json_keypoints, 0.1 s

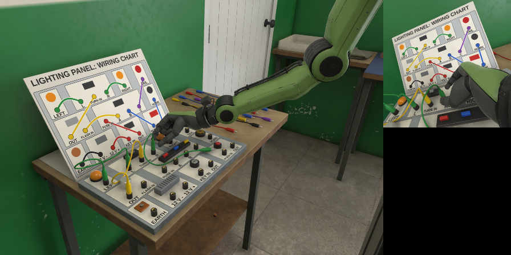R 586 -193 884, 64 51 -58, 65 -76 4, 12, tips 15 28 125, 15 65 125, 6 44 74, -10 41 66. Camera 429 564 1332, 7 -88 -47, -100 -8 1
{"arm": {"points": [509.5, -254.4, 953.2, 575.8, -181.4, 883.0, 596.2, -205.5, 884.3], "thumb": [15.1, 28.1, 124.7], "index": [15.4, 65.5, 125.3], "middle": [6.4, 43.8, 73.7], "ring": [-10.2, 40.6, 65.7]}}

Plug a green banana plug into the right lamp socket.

{"arm": {"points": [491.2, -265.2, 971.6, 562.2, -192.9, 905.5, 582.7, -216.8, 909.0], "thumb": [15.7, 27.8, 124.7], "index": [15.4, 65.0, 125.2], "middle": [6.4, 43.9, 74.0], "ring": [-10.3, 40.2, 65.5]}}
